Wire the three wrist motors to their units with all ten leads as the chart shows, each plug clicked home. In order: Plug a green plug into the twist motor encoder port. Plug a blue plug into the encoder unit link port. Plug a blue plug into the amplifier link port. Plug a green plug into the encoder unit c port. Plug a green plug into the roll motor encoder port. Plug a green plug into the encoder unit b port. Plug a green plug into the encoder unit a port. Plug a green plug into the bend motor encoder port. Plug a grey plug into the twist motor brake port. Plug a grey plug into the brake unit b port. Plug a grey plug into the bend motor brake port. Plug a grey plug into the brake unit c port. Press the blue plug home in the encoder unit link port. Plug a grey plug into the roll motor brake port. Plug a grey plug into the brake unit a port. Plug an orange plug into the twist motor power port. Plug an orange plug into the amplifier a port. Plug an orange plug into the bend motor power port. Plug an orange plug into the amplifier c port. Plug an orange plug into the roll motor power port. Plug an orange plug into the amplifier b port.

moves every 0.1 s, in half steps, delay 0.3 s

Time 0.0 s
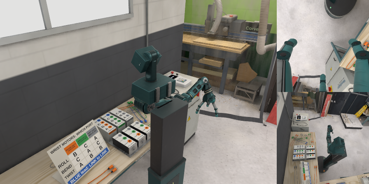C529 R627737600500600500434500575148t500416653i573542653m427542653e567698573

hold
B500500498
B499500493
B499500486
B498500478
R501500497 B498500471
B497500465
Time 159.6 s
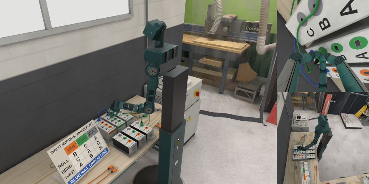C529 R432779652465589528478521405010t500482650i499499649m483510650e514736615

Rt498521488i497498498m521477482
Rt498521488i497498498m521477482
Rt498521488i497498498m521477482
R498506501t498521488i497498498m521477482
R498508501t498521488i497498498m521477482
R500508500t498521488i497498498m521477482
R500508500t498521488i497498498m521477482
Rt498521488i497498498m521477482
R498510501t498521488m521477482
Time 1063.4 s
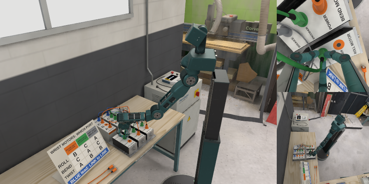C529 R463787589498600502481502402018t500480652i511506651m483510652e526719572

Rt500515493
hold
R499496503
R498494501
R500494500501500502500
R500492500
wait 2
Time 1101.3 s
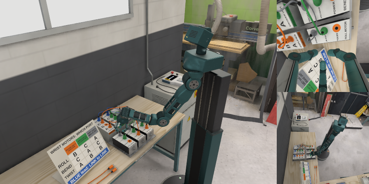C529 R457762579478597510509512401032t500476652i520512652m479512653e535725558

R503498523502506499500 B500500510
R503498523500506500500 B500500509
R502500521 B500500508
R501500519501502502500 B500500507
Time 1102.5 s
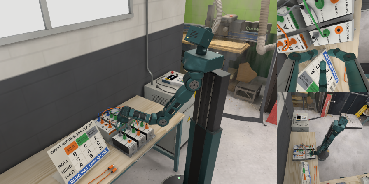C529 R457762582478597510507512401032t500476652i520512652m479512653e535724559

R507500506 B504500501
R509500505 B505500501
R509500507 B506500502
R512500508500502500500 B507500502
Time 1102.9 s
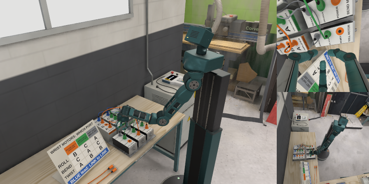C529 R458762584478597511505512401032t500476652i520512652m479512653e535724559

R514500512 B508500502
R516500513 B509500503
R516500513 B510500503
R519502514 B511500503
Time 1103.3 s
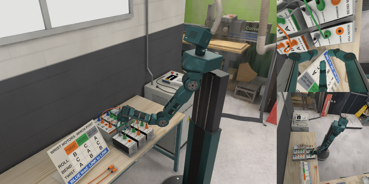C529 R458762584478597511506512401032t500476652i520512652m479512653e535725558

R520500518500502500500 B511500503
R521500519 B512500504
R523500519 B513500504
R523500519 B514500504
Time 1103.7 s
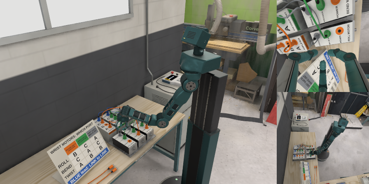C529 R458762584478597511506512401032t500476652i520512652m479512653e535727557

R524500520502502499500 B514500504
R525500524 B515500505
R527500523500502500500 B515500505
R528500525 B516500505
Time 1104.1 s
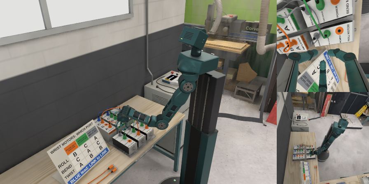C529 R457762583478597510506512401032t500476652i520512652m479512653e534729555

R530500526500502500500 B516500505
R529500527 B517500505
R529502527500502500500 B517500505
R529500527 B517500505
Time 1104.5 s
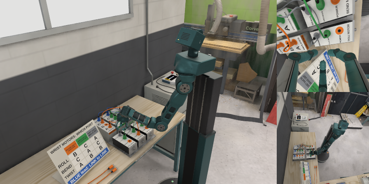C529 R457762583478597511506512401032t500476652i520512652m479512653e533731552

R530500526500502500500 B518500505
R531500528500504500500 B518500505
R531500528 B518500505
R531500528 B517500506
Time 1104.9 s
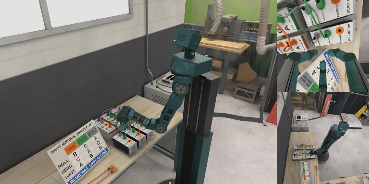C529 R457762583477597510506512401032t500476652i520512652m479512653e532732549

R531500528502502499500 B518500506
R532500526 B518500505
R530500526500502500500 B517500505
R529500529500502500500 B517500505
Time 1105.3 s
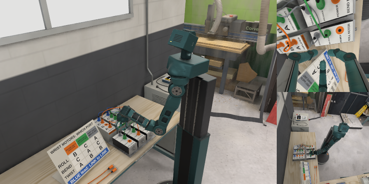C529 R457762583477597510506512401032t500476652i520512652m479512653e530734545

R531500528500504500500 B517500505
R529500527 B517500505
R528500525 B516500505
R528500525502502499500 B515500505
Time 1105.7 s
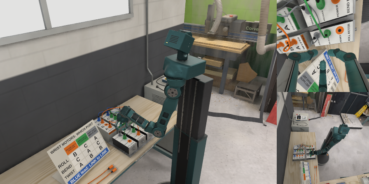C529 R457762583478597511506512401032t500476652i520512652m479512653e529735541

R527500523 B515500504
R527500523500502500500 B515500504
R524500522 B514500504
R522500521500502500500 B513500504
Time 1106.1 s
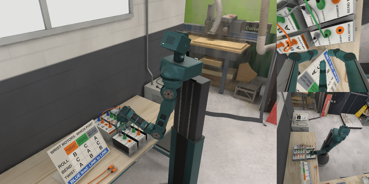C529 R457762583478597511506513401032t500476652i520512652m479512653e527736537

R521500519 B512500504
R521498519500502500500 B511500503
R520498518500502500500 B511500503
R520500516 B510500503
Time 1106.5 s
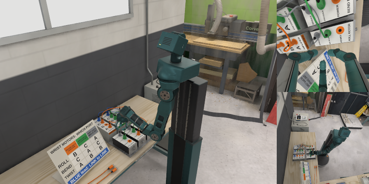C529 R457762583478597511506512401032t500476652i520512652m479512653e525736533

R517500515500502500500 B509500503
R514500514 B508500502
R512500512 B507500502
R511500511 B506500502
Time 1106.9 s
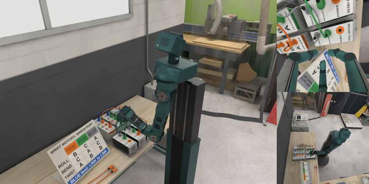C529 R457762583477597511506512401032t500476652i520512652m479512653e523736530

R510500509500502500500 B505500501
R509500507 B504500501
R507500506 B503500501
R504500505 B502500501
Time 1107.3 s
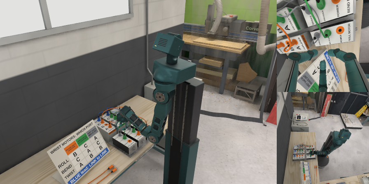C529 R457762584478597510506512401032t500476652i520512652m479512653e521736528

R502500504
hold
R501500502
hold
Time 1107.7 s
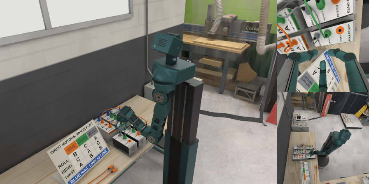C529 R457762584478597511505512401032t500476652i520512652m479512653e521736527

hold
hold
R493500494500496496500
R486502488502490490500
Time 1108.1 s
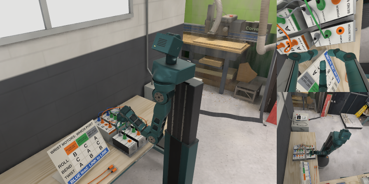C529 R457762584478597511505512401032t500476652i520512652m479512653e521736527

R478504479505484485500
R475506471505480481500
R477508464504480479500
R480510463503480477500
